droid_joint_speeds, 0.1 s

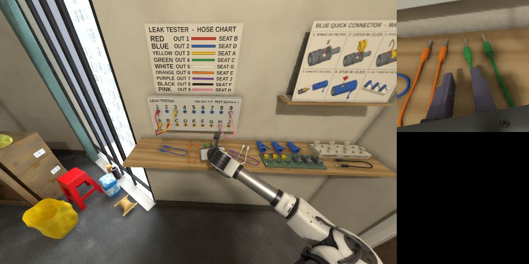R joints 79 79 -89 125 -142 50 51, 812 -86 898, 87 12 -48, 13 -99 0, 23. Torso joints 553. Base. Camera 259 -5 1365, 84 -5 -54, -6 -100 0

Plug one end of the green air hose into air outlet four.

[0.01, -0.12, -0.07, -0.09, -0.19, -0.13, -0.04, 0.79, 0.000, 0.000, 0.000, 0.00]
